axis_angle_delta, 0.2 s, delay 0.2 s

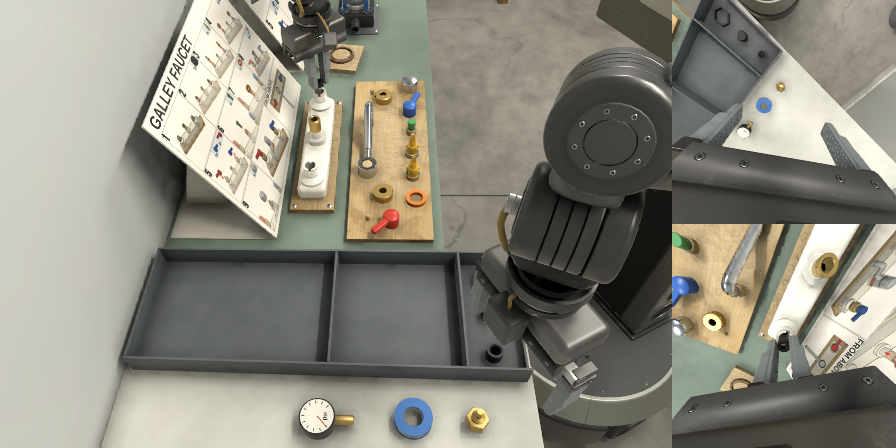R 535 -422 106, 0 0 -100, 99 17 0, 16. L 602 250 239, 0 0 -100, 0 100 0, 110. Camera 838 406 761, -22 -58 -78, -90 42 -7

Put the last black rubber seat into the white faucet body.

right position: 0.1 0.0 -1.1; gripper: 1.3
left position: 0.0 0.0 0.0; rotation: -0.05 0.09 0.99 0.1
